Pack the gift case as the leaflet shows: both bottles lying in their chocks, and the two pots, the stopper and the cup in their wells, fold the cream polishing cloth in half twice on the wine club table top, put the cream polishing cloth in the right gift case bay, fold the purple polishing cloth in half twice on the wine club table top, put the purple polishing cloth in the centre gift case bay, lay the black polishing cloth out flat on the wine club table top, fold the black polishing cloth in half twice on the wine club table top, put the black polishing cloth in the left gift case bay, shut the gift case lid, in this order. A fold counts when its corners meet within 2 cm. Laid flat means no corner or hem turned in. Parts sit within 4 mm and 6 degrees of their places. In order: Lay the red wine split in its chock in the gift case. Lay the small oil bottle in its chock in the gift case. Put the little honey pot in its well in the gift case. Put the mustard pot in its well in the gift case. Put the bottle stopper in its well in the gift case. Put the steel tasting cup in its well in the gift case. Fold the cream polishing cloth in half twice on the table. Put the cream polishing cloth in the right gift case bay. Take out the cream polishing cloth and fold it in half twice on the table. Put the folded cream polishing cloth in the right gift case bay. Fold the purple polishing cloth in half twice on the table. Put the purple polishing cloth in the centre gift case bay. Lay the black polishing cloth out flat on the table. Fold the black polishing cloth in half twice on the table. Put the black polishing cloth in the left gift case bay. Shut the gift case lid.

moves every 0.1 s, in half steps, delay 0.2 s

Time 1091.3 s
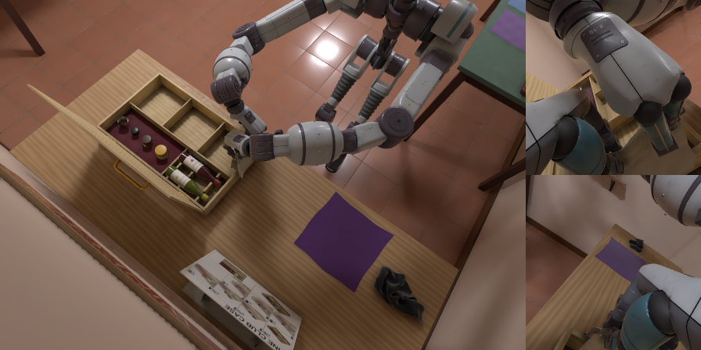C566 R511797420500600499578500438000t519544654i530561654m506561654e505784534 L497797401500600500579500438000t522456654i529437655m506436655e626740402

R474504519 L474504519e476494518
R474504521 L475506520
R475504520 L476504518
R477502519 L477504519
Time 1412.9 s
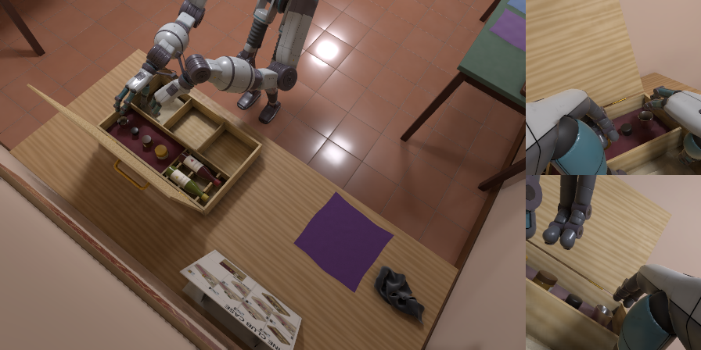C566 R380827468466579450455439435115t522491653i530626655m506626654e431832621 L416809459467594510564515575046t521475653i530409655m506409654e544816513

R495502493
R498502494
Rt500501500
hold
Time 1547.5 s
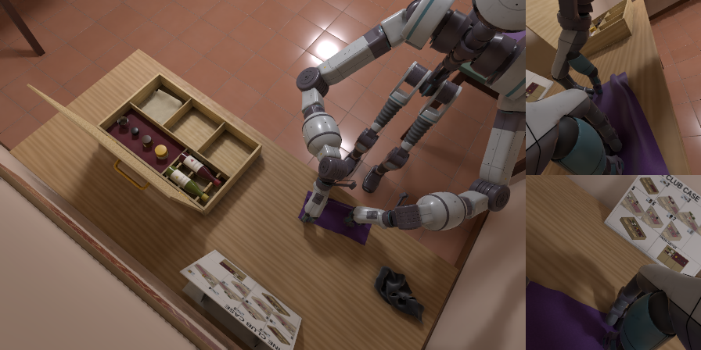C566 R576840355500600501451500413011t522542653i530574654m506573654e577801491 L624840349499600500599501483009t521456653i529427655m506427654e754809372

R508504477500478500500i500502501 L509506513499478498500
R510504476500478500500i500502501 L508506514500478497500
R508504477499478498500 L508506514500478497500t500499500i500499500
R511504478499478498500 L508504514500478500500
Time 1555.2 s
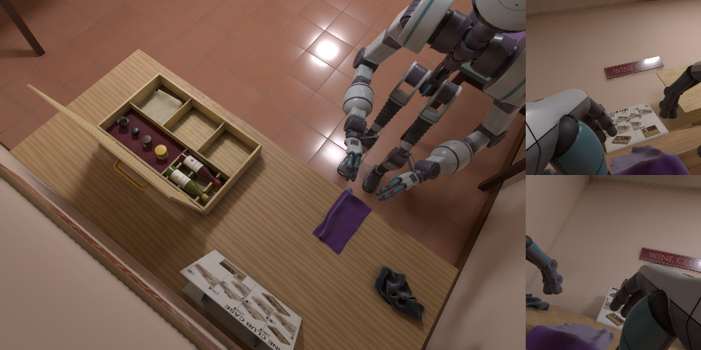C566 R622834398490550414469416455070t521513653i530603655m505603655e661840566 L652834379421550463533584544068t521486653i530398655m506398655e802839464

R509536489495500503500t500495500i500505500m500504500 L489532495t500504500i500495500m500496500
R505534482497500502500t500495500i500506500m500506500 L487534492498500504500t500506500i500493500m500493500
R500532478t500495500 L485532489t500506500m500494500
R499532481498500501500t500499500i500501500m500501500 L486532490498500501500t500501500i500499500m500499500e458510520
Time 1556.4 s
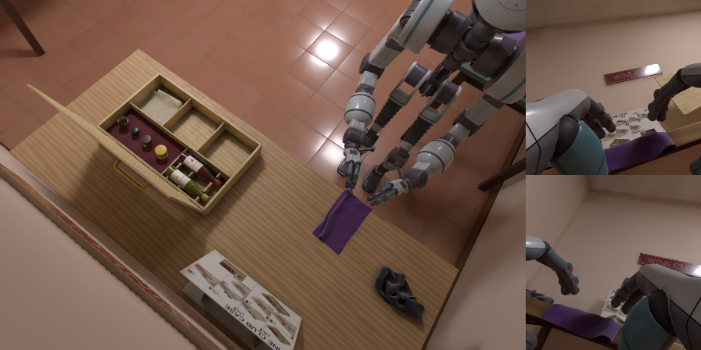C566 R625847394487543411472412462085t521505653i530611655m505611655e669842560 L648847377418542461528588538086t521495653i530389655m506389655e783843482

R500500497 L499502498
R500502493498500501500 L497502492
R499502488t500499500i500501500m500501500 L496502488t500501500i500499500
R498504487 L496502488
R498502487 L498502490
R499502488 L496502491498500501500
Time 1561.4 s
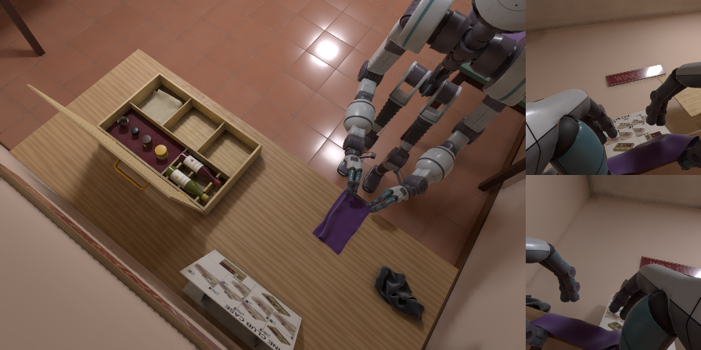C566 R624843383486540409474410465059t521519653i530598655m506597655e667845550 L644843368418540460527590536059t521481653i530403655m506402655e781845472

R502494503t499497500i500500501m500499500 L502494503t501489498i500508499m500505499
R503494505t500502500i500497500m500499500 L502494503t500499500i500501500m500502500
R503494505t500510499i500493499m500496499 L502494503t500498500i500502500m500504500
R502494503t500501500i500497499m500498500 L502494503t500498500i500502500m500502500
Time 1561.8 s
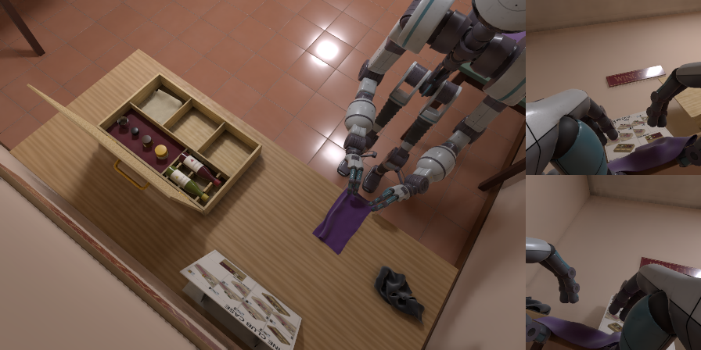C566 R624842384486540409474410465052t521523653i530595655m506595654e668845551 L645842369418540460527590536050t522476653i530407654m506405655e782845472

R501494502t500501500i500498500m500499500 L502494503t501487498i500509499m500504499
Rt501510498i500492499m500496499 L502496503t500499500i500501500m500502500
R503496500t500501500i500499500m500498500 L501496504m500501500
Ri500499500m500499500 L500498503t500494499i500504499m500504499
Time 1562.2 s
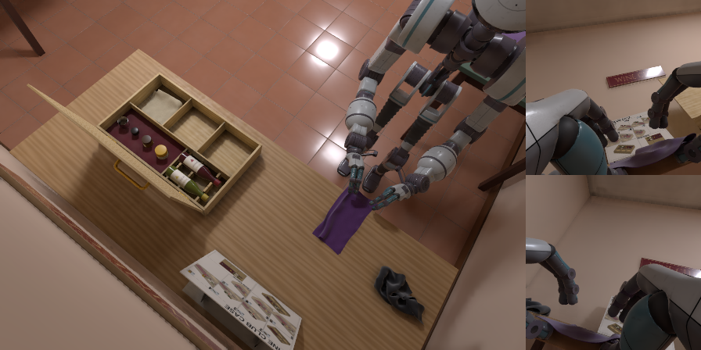C566 R625840385486540409474410465043t521527653i530590654m506592654e668845552 L646841369418540460527590536041t522471652i530412654m506409654e783845472

R500498500t500509499i500493499m500496500 Lt499502500i500500501m500501500
Rt500497501i500501501m500500501 Lt500500501i500502501m500503501
Rt500499501i500500501m500497501 L500498500t500499500i500500501m500501500
Ri500504501 Lt500502501i500501500m500500501
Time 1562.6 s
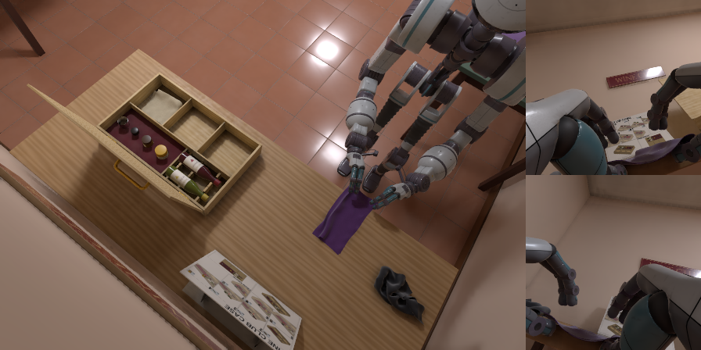C566 R625840385486540409474410465036t522531652i530586654m506589654e669845552 L646840370418540460527590536033t522467652i530415654m506412653e784845472

R501498502 Lt500501500m500501500
hold
hold
hold
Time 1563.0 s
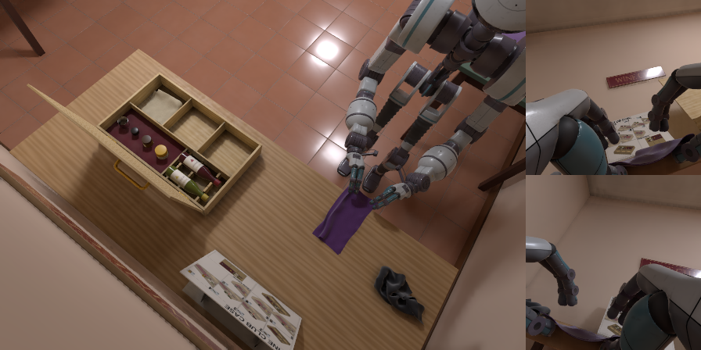C566 R625840385486540409474410465036t521530653i530586655m506586655e669845552 L646840370418540460527590536036t522470653i530414655m506412655e784845472

R503504500t500504500i500496500m500496500 L500502500498498501500t500497500i500504500m500503500
R506506501501502502500t500506500i500493500m500494500 L500506500t500494500i500506500m500507500
R505508504i500495500 L501508502t500491500m500510500
R503508505500500500500t500506500i500494500m500494500 L504508502t500490500i500506500m500506500
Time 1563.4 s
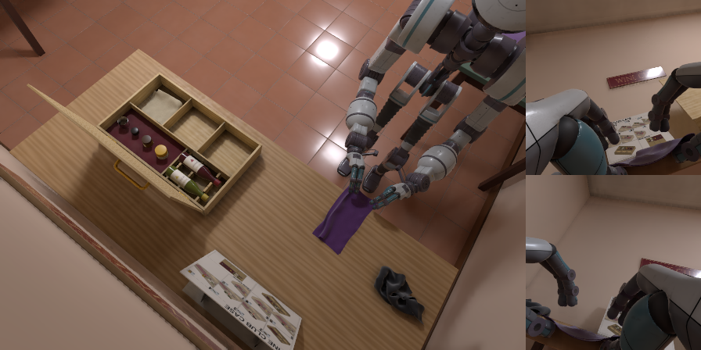C566 R626840385486540409474410465033t522531653i530584655m506584655e669845552 L646840370418540459526590535034t522470653i530416655m506415655e783845473

R503508505t500507500i500494500m500494500 L504508502t500490500i500506500m500505500
R502508503t500504500m500494500 L502508503t500497500i500506500m500505500e491498516
R502508503t500504500i500494500m500494500 L502508503t500497500i500506500m500505500e490498514
R502508503t500504500i500494500m500494500 L501508504t500497500i500506500m500506500e494500512
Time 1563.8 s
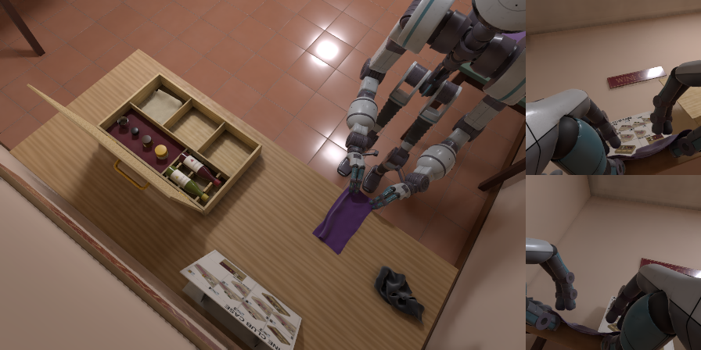C566 R626842386485540409474410465017t522539653i530577655m506577655e670845553 L646842370418540459526590535015t522458653i530423655m506423655e782845475

Rt500505500i500494500m500494500 Li500506500m500506500e500500503
Rt500505500i500494500m500494500 Lt500496500i500506500m500506500
Rt500505500i500494500m500494500 Lt500496500i500507500m500506500
Rt500505500i500494500m500494500 Lt500496500i500507499m500506499
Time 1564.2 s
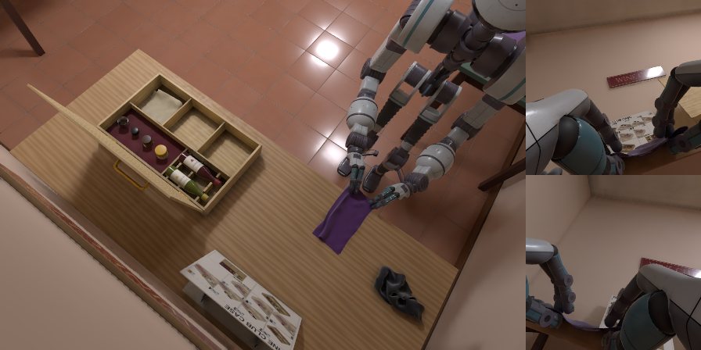C566 R627843387485540409474410465006t522544653i530570655m506570655e671844554 L646843371418540459526590535005t522455653i529430655m506430655e781845477

Rt500505500i500493499m500493499 Lt500495500i500507499m500506500
Rt500507500 Lt500494499m500506499
R500500500t500505498m500497498 Lt500497499i500503499m500501499
Rt500512496i500491497m500495497 Lt500491497i500507497m500503498
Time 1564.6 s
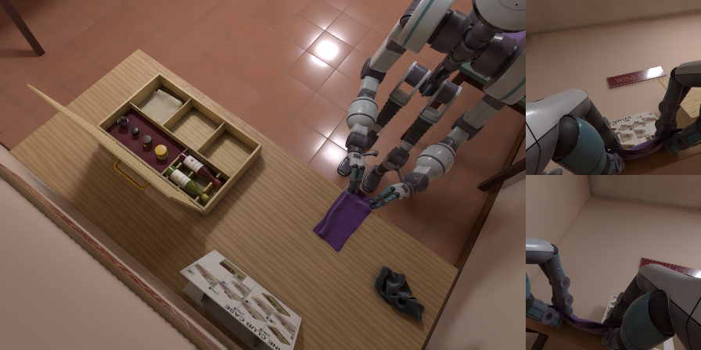C566 R627843387485540409474410465000t522545655i530565656m506564656e671844554 L647843371418539459526590535000t522454654i530435655m506436655e781845477

Rt501516495i499489496m500494498 Lt501486496i500510497m500504498
Rt501518495i499488496m500494498 L500500500t501484495i499512496m500505498
hold
hold
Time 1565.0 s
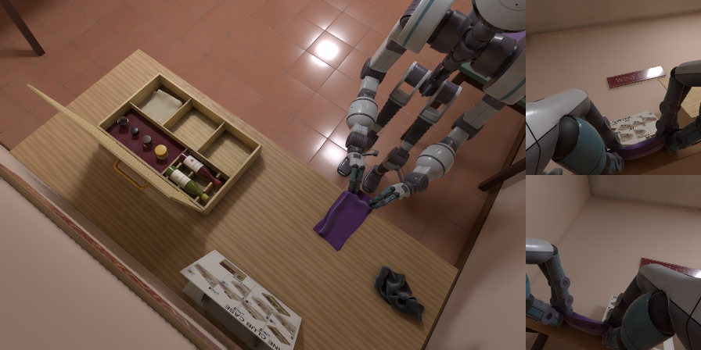C566 R627843386485540410474410465000t522546654i530564655m506561654e671844554 L647843371418540459526590535000t522453654i530435655m506438654e781845477

hold
R499494498503500498500 L499494498503500498500
R498488497508500494500 L498488497508500494500
R497480495513500491500 L497480495511500492500
R497478495515500490500 L498478494515500490500
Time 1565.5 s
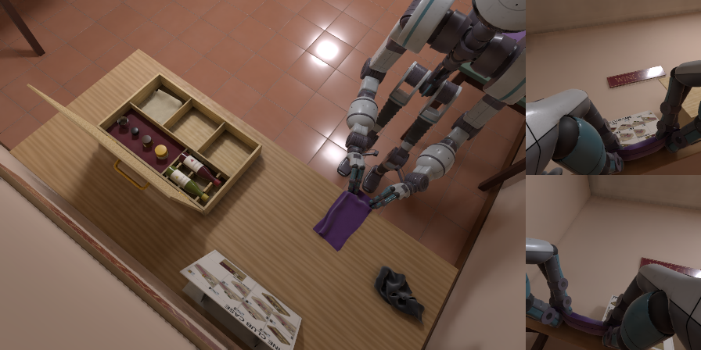C566 R627843386486541410473411464000t521546655i530563655m505560654e671844554 L646843371418540460526590536000t521454654i529436655m505439654e782844476

R497476495515500487500 L498476497516500489500
R497476495515500487500 L498476497516500489500
R495476493516500489500 L495476496516502489500
R495478493515500490500 L495476496514502488500
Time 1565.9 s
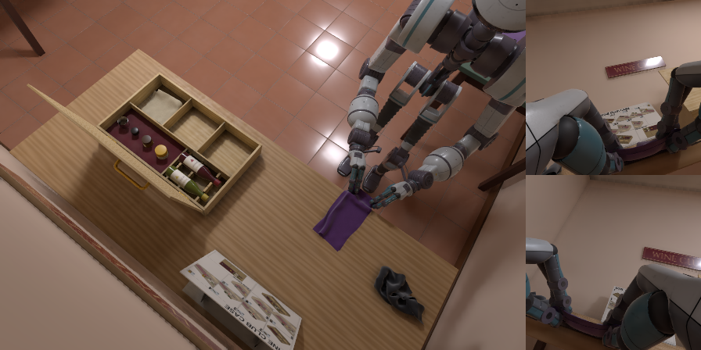C566 R626839386489550414467417456000t521546655i530563655m505560654e669844553 L646839370421550464532584544000t521454654i529436655m505439654e794842459

R497482495511500492500 L498480497510500490500
R496488498508500494500 L500488497508500494500
R498494501 L502494499505500497500
hold
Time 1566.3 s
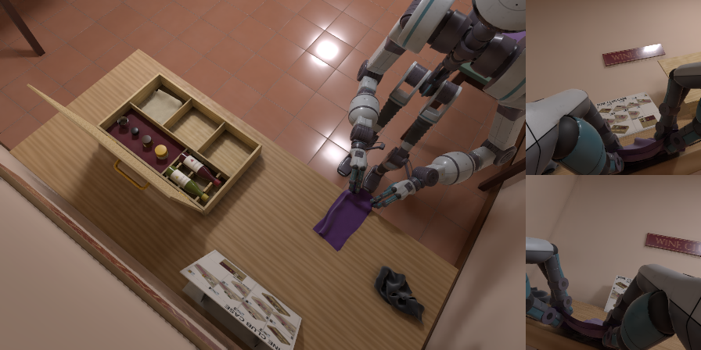C566 R625835384493559420461424448000t521546655i530563655m505560654e666845550 L645834369425559469538576552000t521454654i529436655m505439654e803836438

hold
hold
hold
R499498498502500499500
R497494495507500495500 L495494496505500497500
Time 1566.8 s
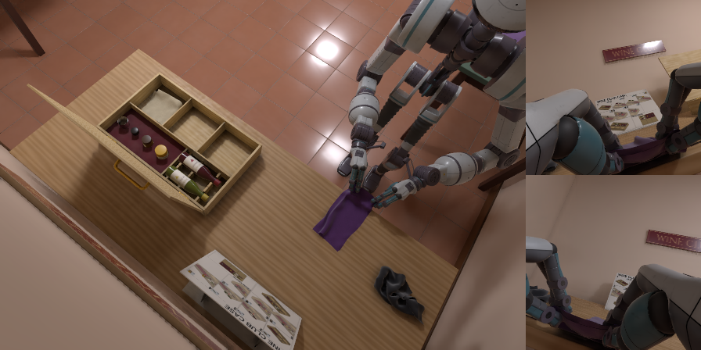C566 R625834385494561421460426446000t521546655i530563655m505560654e666845550 L646834369426560471539574554000t521454654i529436655m505439654e804835434

R493486493511500492500e479504483 L491486491511500492500e508474421
R489482488516500489500e466506472 L488480486518500487500
R488478486520500483500e447504466 L490480485520502483500
R487474485522500482500e431502460 L488478486522502482500
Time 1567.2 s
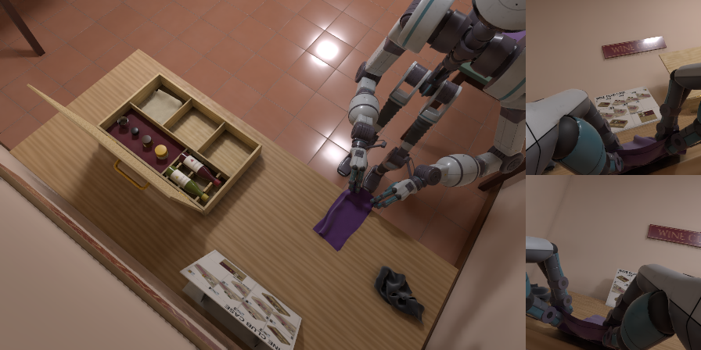C566 R624832384496565424457430442000t521546655i530563655m505560654e664846548 L644832369428564474542570558000t521454654i529436655m505439654e805833428

R487474485523500484500e434500454 L488476486523500481500
R487476485523500484500e445500446 L486476488525500483500
R487476485523500484500 L487474485522502482500
R486476483525500483500 L485478481523502481500
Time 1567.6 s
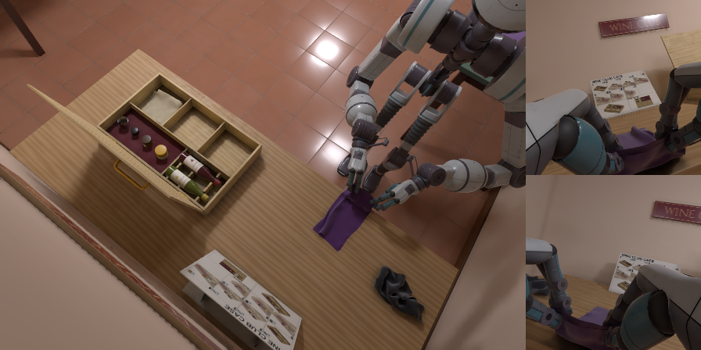C566 R622828381504576435450445433000t521546655i530563655m505560654e652846540 L642828366436576485549555568000t521454654i529436655m505439654e804824406

R483476480525500483500 L481478477523502481500
R480478478525500483500 L478480476525500483500
R478482476526498482500 L478482476526500482500
R478482476526498482500 L478480476525500480500
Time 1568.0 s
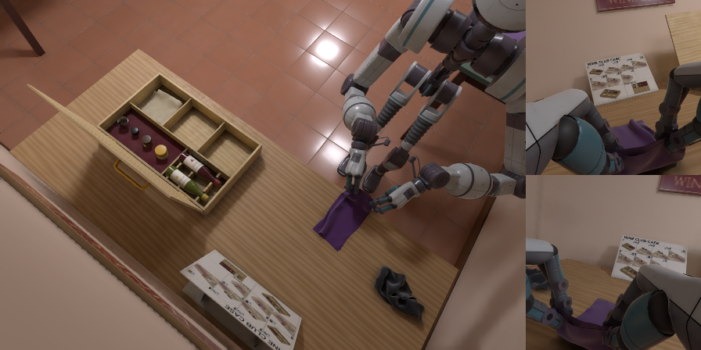C566 R620824378514584448444463426000t521547655i530563655m505560654e643846526 L639824363446584499556537575000t521454654i529436655m505439654e797816390

R477482474526500482500 L476478473523500481500
R477482474525500483500e433472425 L477482474523500481500
R476482473523500481500e414462436 L477484474523500481500e444468451
R472484473525500483500e424460436 L475486471523502481500
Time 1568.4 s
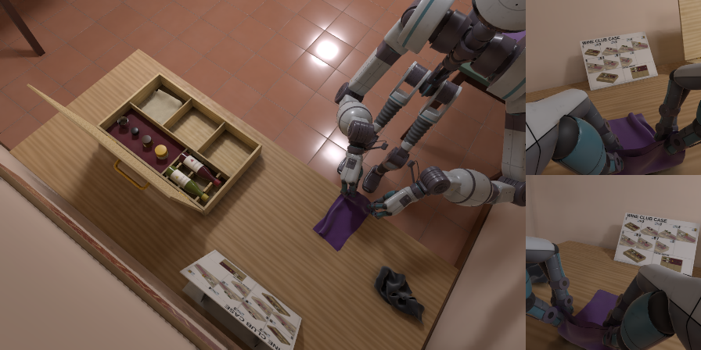C566 R616821373526590464441485421000t521547655i530563655m505560654e633843510 L635821358457589514559516580000t521454654i529436655m505439654e787811379

R471488472523500484500 L473486468523500484500
R472494471521500485500 L474492467521500485500
R474496469521500485500 L474494469519500485500
R473494468520500486500 L473494468519500485500
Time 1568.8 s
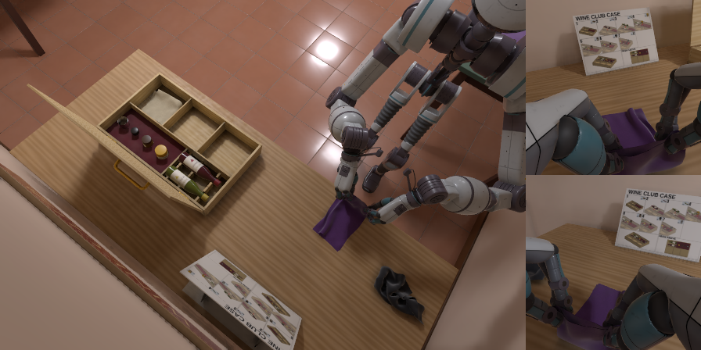C566 R611818368537590478440505420000t521547655i530563655m505560654e619836496 L630818353468590529559495580000t521454654i529436655m505439654e775805370

R470496465519500485500e456458448 L470496467519500485500
R469498466520500486500e443450457 L470500467519500485500
R468498469520500486500e452452456 L470502467520500486500
R472500471518500487500 L473504468518500487500
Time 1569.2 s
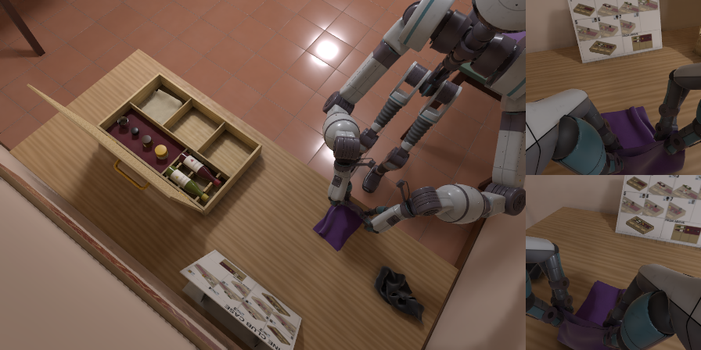C566 R606818362547588491442523422000t521547655i530563655m505560654e613829483 L625818347478588542558477578000t521454654i529436655m505439654e763801365

R475504471516500489500 L475506471515500487500
R478508472515500490500e473464468 L476506473514500488500
R478512476513500491500e462462478 L476510473514500488500
R477514477513502491500e470464477 L477514474513498491500
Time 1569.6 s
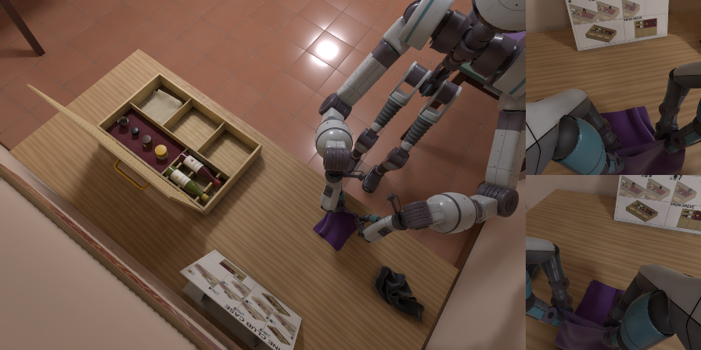C566 R600818357555584503445538426000t521547655i530563655m505560654e606820474 L620818342487584553556462574000t521454654i529436655m505439654e750797362

R476516476512502489500 L477516474513498491500
R479514473512500489500 L479514473512500489500
R480516475513500491500 L479514473512500489500
R480516475513500491500e482462467 L479516473512500489500
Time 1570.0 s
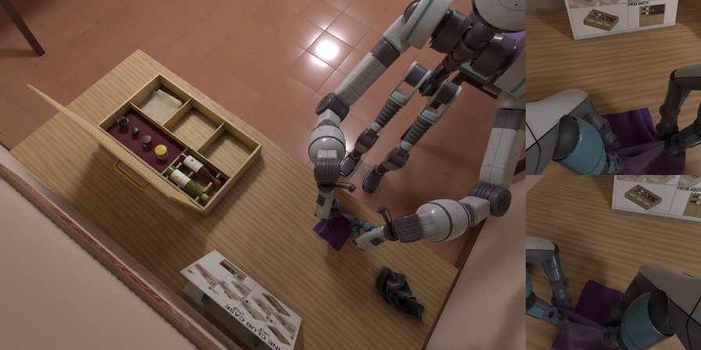C566 R596821352561578511448550430000t521547655i530563655m505560654e600812468 L615821337492579561552451570000t521454654i529436655m505439654e740794360

R481516477513500491500e473456472 L478516476513500491500
R483510480510500493500e478464479 L485512481510500493500
R489506488507502495500e491478484 L490506490505500494500
R497504495 L498504494
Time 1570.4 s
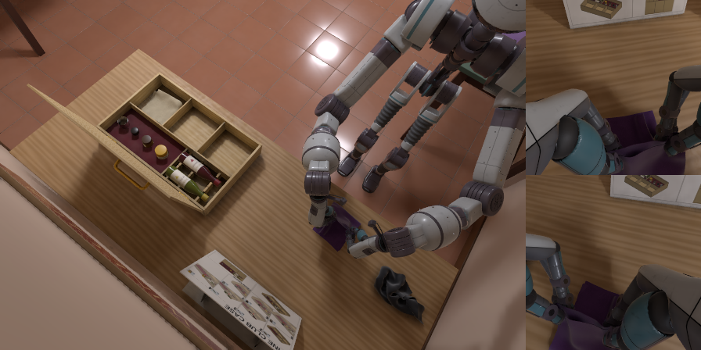C566 R592824347566572519453560435000t521547655i530563655m505560654e597805461 L611824332498572569549440564000t521454654i529436655m505439654e729789360

hold
hold
hold
hold
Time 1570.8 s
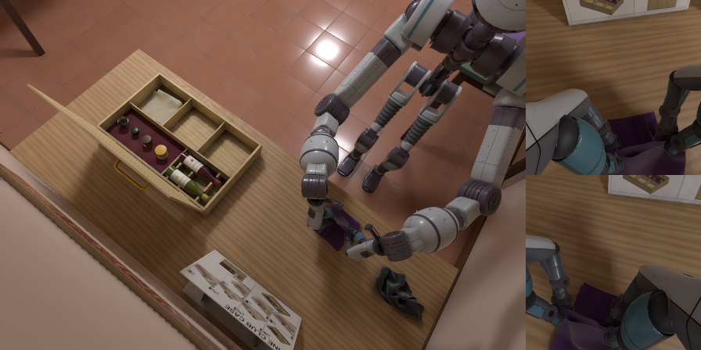C566 R592824346568571519453562437000t521547655i530563655m505560654e596802458 L611824331500571570547438563000t521454654i529436655m505439654e725787360

hold
hold
L499502498
hold
hold
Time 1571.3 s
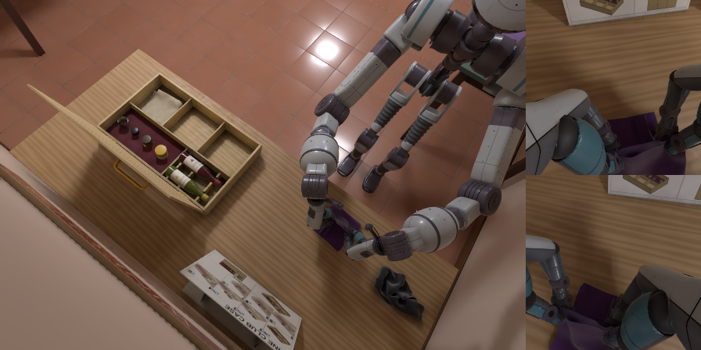C566 R591824346567571519453562437000t521547655i530563655m505560654e596802459 L611824331500572570547439563000t521454654i529436655m505439654e725787360

hold
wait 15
R496502498502500499500 L497502500502500499500
R493506497505500497500 L495506496505500497500
R491512494507500495500 L491512494507500495500
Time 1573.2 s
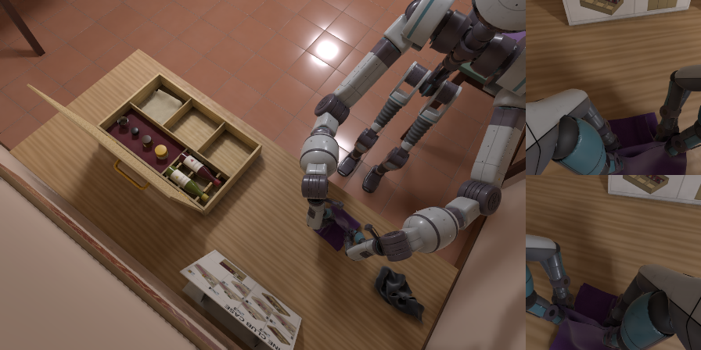C566 R591824346567571519453562437000t521547655i530563655m505560654e596802459 L610825330500572570547439563000t521454654i529436655m505439654e725787360

R488514494507498495500e489478488 L490516492507498495500
R487514492508498494500e483472490 L490516492508498494500
R487512495508500494500e485472489 L490512492508500494500
R488514494508502494500e494478485 L490512492508500494500
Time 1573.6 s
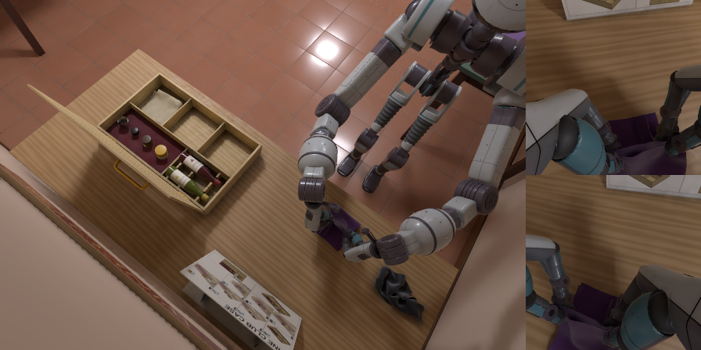C566 R590826345569568522455565439000t521547655i530563655m505560654e596799456 L609827330501569573545435561000t520454654i529436655m505439654e721786360

R488514494507500495500e499480484 L488514494507500495500
R488516494507500495500e497478482 L490516490505500494500
R491516494507500495500e495478486 L490512490504500495500
R491514494505500497500e494476487 L490510490505500497500
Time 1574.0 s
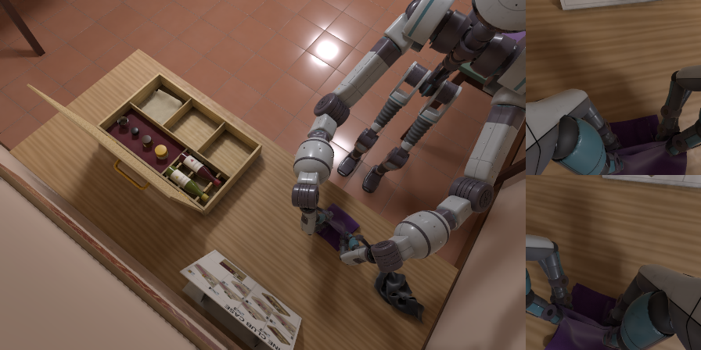C566 R587829344572564526458571443000t521547655i530563655m505560654e594794453 L607829328504564577542429557000t521454654i529437655m505439654e714783361

R491514494506500498500e495476486 L491514491505500497500
R493514493506500498500e494476485 L489512491505500497500
R493514493505500497500e495478486 L491514491504500495500
R494510495e496482491 L494512495
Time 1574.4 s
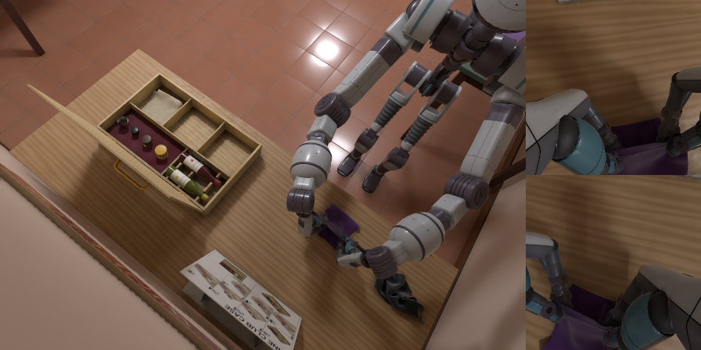C566 R586832343574560529461575446000t521547655i530563655m505560654e593789450 L605832326506560579540426553000t521454654i529436655m505439654e707779362

R492504496502500499500e495484493 L495504493502500499500
Re496490498 L499502498
hold
hold
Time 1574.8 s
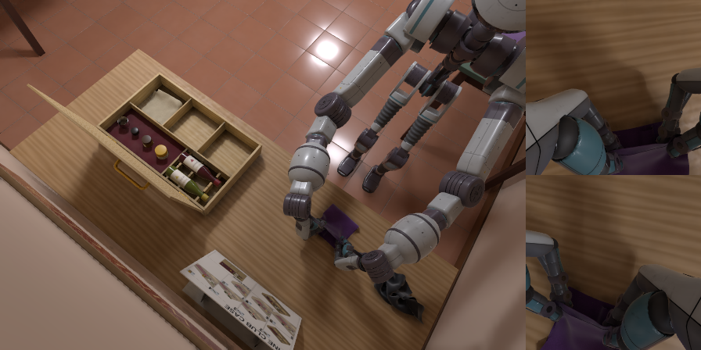C566 R584834342575558531462577448000t521547655i530563655m505560654e592784447 L604834325507558581539424552000t521454654i529436655m505439654e702776363

hold
hold
R500502497t502526490i499483493m501494496 L499504496t503475491i499517493m501505497
R503504493t503531487i498479491m501492495 L500508490t504470488i499520491m501507496
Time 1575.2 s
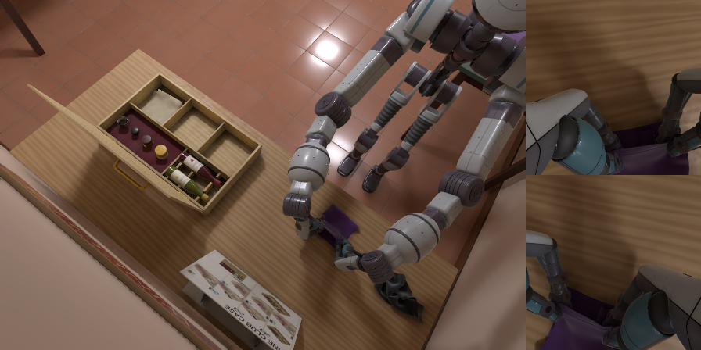C566 R584834342575558531462577449000t521547655i530563655m505560654e591784447 L604834325507558581539423551000t521454654i529436655m505439654e701776364

R504500495t502523491i498486494m501497497 L501504494t503478492i500514494m501503498
R503496500t500513496i497494497m501500499 L502498499t502488497i501506498m500499500
R502492503t499501499i498507501m500508501 L501492502t500500499i499495499m500492501
R500492503t500496499i499511501m500511501 L501490502t500505500i499487501m500488501
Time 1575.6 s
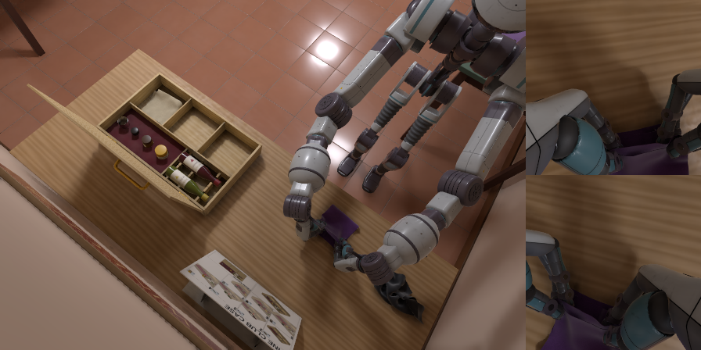C566 R585834341575558531462577449000t522548654i531564655m506560653e592784446 L604835324507558581539423551000t521452654i531436655m506439653e700775364

Rt500491499i499511499m500516501 Lt501510500i499485499m500484501
Rt500489499i499510498 Lt501511500i500488499m500489501
R498500497t500493500i500504498m500506500 L499502496t500505500i500497499m500496500
R494498495t500498501i500501500 L498500490t500501500i500502500
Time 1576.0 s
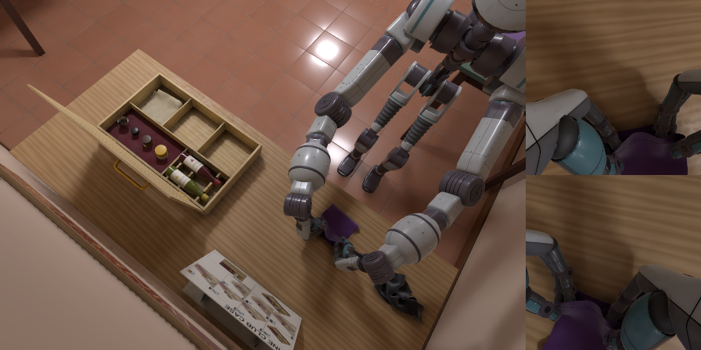C566 R585833342575558531462577449010t521544653i530574655m506574654e592784447 L604833324507558581539424552013t521458653i529423655m506425654e701775363

R487498492t500500501m500499500 L496498483
R483498490 L493496480i500502500
R480500489i500499500 L492496479
R481498487 L492496479
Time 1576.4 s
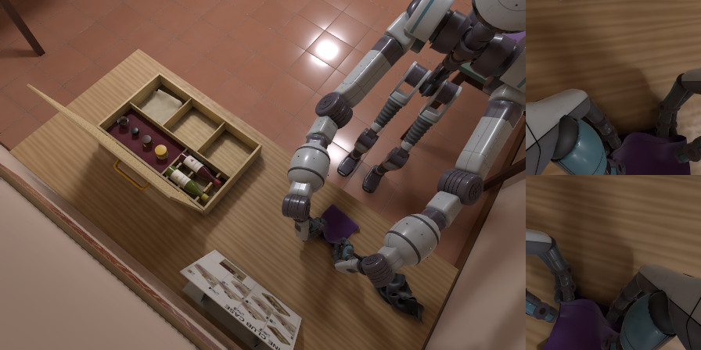C566 R583833340575558531462577449017t521539653i529577655m506577654e592782445 L604833322507558581539423551017t521461653i529424655m506423654e699773364

R482496488 L494494477
R483492490 L495492479
R483486493 L496488483
R487480492 L498482490
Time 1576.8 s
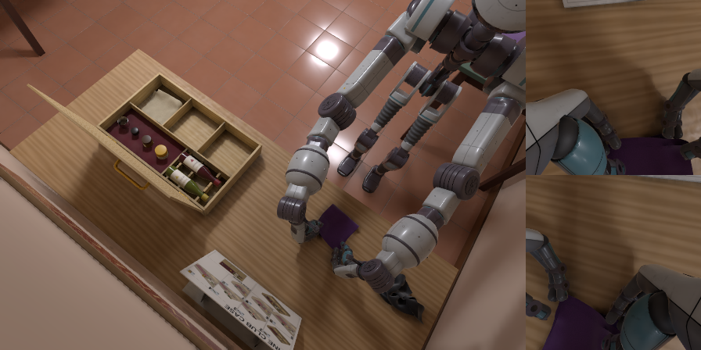C566 R579832338575558531462577449017t521539653i529576655m506577655e593776440 L602832317507557582539423551017t521461653i530424655m506423654e690764366

R493474493 L497476492e485472503
R497470495 L499470491e507492493
R502466499 L498464497e535516480
R504468502 L501470504e549530476
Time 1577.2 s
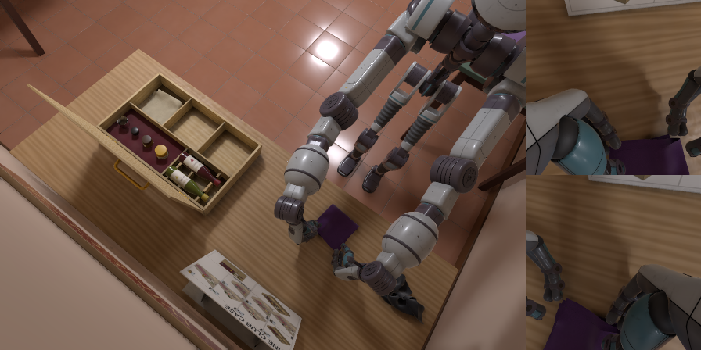C566 R577828337575558531462577449017t521539653i529576655m506577655e593771437 L602828315507558581539423551017t521461653i530424655m506423654e683755368

R504480502 L503482505
L501492502
hold
hold
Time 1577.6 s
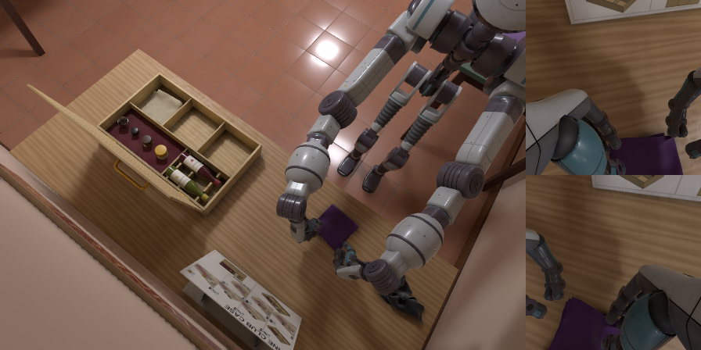C566 R577822337575558531462577448017t521539653i529576655m506577655e592771438 L602823315507558581539424552017t521461653i530424655m506423654e689758364

hold
hold
L501498502
L501498502
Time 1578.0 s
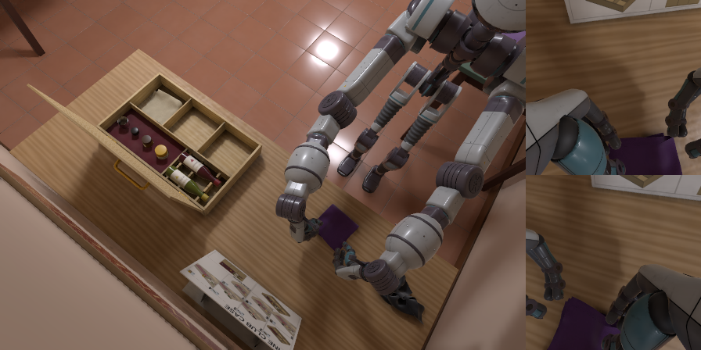C566 R577823337575558531462577449017t521539653i529576655m506577655e592771438 L602823315507558581539423551017t521461653i530424655m506423654e689758364

hold
hold
hold
R499498506496500505500 L504498499494500502500
R498498511494498512500t500499500i500501500m500501500 L513496501491500504500i500499500
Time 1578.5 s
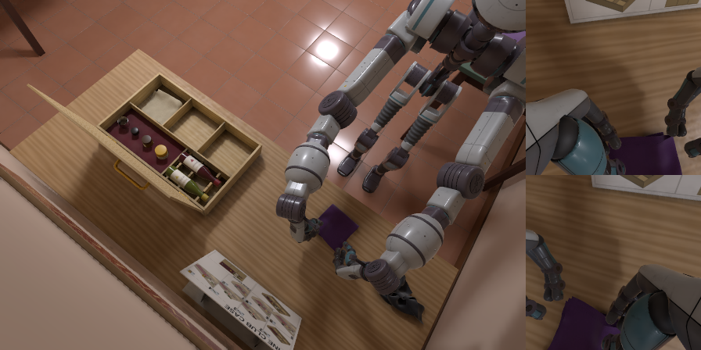C566 R577823337575558531462577449017t521539653i529576655m506577655e592771438 L602823316507558581539423551017t521461653i530424655m506423654e690759364

R499500516490494517500 L523496501486502508500
R501496516486492522500 L522490504482502510500t500501500m500499500
R499498520486492522500t500499500i500501500m500501500 L524492503482502510500
R498498521486492522500m500501500 L524494503482504510500
